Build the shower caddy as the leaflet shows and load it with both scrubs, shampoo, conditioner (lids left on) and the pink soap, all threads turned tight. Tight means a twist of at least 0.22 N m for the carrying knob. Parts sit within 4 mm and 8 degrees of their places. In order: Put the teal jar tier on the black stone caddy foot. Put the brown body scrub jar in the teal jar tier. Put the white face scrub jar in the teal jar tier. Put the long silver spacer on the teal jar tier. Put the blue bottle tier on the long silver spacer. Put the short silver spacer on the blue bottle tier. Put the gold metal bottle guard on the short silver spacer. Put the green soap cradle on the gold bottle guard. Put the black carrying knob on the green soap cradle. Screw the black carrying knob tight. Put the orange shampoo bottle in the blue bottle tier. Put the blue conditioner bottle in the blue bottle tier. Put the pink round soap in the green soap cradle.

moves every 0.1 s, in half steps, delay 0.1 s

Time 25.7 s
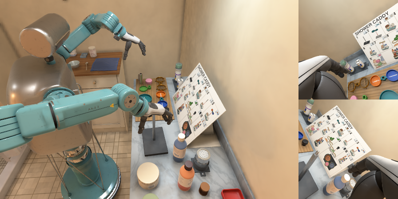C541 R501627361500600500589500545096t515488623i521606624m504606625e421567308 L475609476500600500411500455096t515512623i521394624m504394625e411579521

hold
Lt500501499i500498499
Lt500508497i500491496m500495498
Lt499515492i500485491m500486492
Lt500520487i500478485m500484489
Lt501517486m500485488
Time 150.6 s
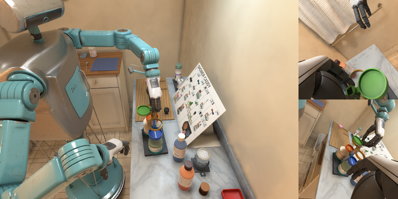C541 R467632326500600500545500589086t515497624i522597625m504597625e401622291 L501632392498600499470500595018t516472624i521439626m504439625e462587478

L500512500
L500512500
L500512500
L500512500
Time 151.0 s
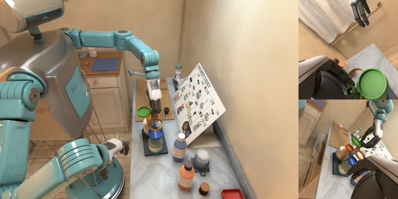C541 R467632325500600500545500589086t515497624i522597625m504597625e401622291 L501634392498600499470500595018t516472624i521439626m504439625e462588478

L500508500
hold
hold
L500502500
L500508500500496500500
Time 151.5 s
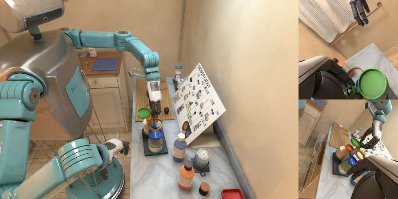C541 R467632325500600500545500589086t515497624i522597625m504597625e401622291 L501635392498600499470500595018t516472624i521439626m504439625e462589478

L500514500500492500500e499496504
L500514500500492500500
L500512500500494500500t501491498i500506499
Lt500497500i500502500m500501500
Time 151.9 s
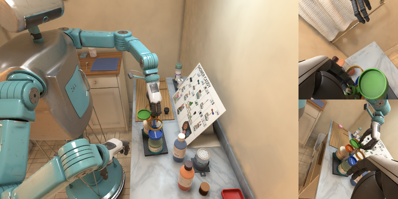C541 R467632325500600500545500589086t515497624i522597625m504597625e401622291 L501637392498600499466500594018t516472624i521439626m504439625e462588479

Lt500501500i500499500m500499500
Lt500501500
Lt500502500i500498500m500498500
Lt500502500i500498500m500497500
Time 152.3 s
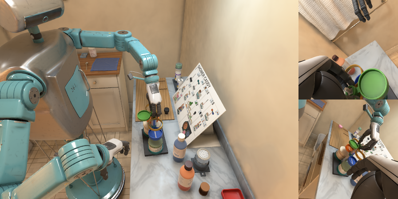C541 R467632325500600500545500589086t515497624i522597625m504597625e401622291 L501639392498600499465500594021t515473625i521437626m504437626e462589479

Lt500505500i500493500m500493500
Lt500507500i500491500m500491500
Lt500504500
hold
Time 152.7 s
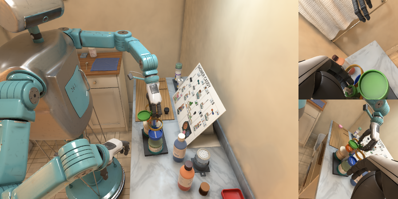C541 R467632326500600500545500589086t515497624i522597625m504597625e401622291 L501639392498600499465500594034t515479625i521429626m504429626e462589479

hold
hold
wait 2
R500474500 L500476500500498500500
R502450509 L499452506
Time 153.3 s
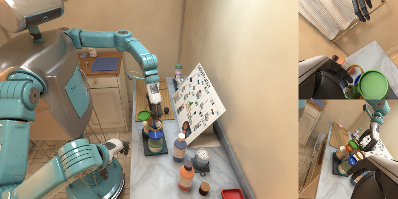C541 R467631325500600500545500589086t515497624i522597625m504597625e402621291 L501637392498600499465500593037t515479625i521427626m504427626e462588479

R510448542500504500500 L495438530500496498500
R518464577500508500500t500503500i500497500m500497500 L490440557500494500500
R522482601500510500500t500508500i500492500m500492500 L485452583500494500500
R524496607500510500500t500512500i500488500m500488500 L482466596500494500500e480478596
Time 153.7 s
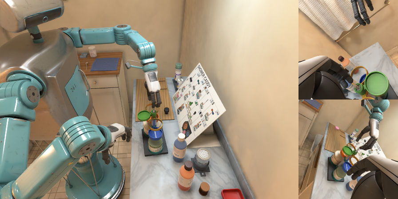C541 R470623336500600500548500588082t515498624i521595625m504595625e407615288 L499626399499600499462501592037t515479625i521427626m504427626e461583485

R526506610502510500500t500511500i500488500m500488500 L478476602500494500500e473482598
R526508610502510499500t500511500i500489500m500489500 L478478602502494500500e465484596
R527512612502512499500t500503500i500498500m500499500 L478478602501496502500
R527512612500512498500t501513499i499493499m500496499 L478476602500496502500
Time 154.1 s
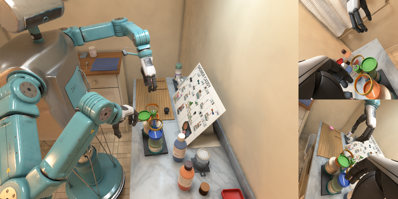C541 R476624361499600500556501583054t515512625i521580626m504581625e425614295 L494620423500600499457501591037t515479625i521427626m504427626e454579510

R528516610500512498500t500502500i500498500m500497500 L478480602500496500500
R528516608502512499500t500505500i500495500 L478480602502496500500
R529520606502514500500t499498500i500501500 L476480601502496500500
R531522605500516500500i500501500e563530594 L476482601502496500500e435494570
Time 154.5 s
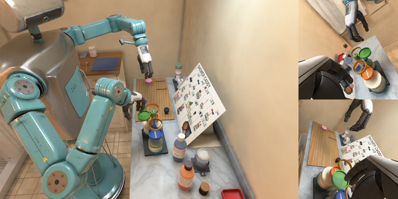C541 R481627381500600500562500578046t515517624i521577625m504578625e438619307 L490616442500600499455501589037t515479625i521427626m504427626e446579523

R531526605500516498500t500498500 L474484603501496502500
R532528603500516498500 L474484603500496502500
R532532601500518498500 L474486601500494500500
R534538600500520500500 L472488600
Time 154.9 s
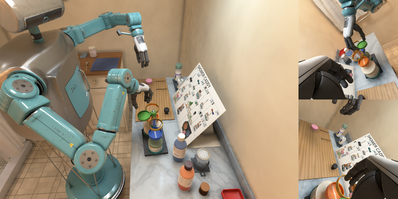C541 R488633403500600500571501571048t515516624i521578625m504578625e450624326 L485613463500600499452501588037t515479625i521427626m504427626e431579537

R537542596500522500500 L470488602502496500500
R540546593502522499500 L470490600502494500500
R543548589502524499500 L471496596502494500500
R549552585500524498500 L473504588500494502500
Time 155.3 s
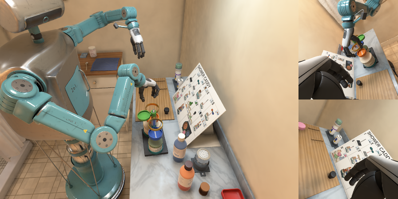C541 R495642423499600500581501559048t515516624i521578625m504578625e455626345 L479610484500600500449500586037t515479625i521427626m504427626e415581546

R556556578500526498500 L482518563500494502500
R563562570500530498500 L489530536502494500500
R570566557500532500500e502482573 L497524514
R574570543500532500500e513462563
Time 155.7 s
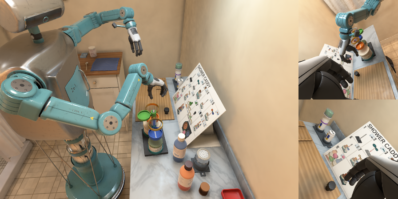C541 R507653439500600499591501541048t515516624i521578625m504578625e455626363 L475615496500600500445500584037t515479625i521427626m504427626e403582550

R569578528502534499500e513456553
R558584515502534499500e508462551
R536578505502528499500e499480543
R517564498502518500500e495494528
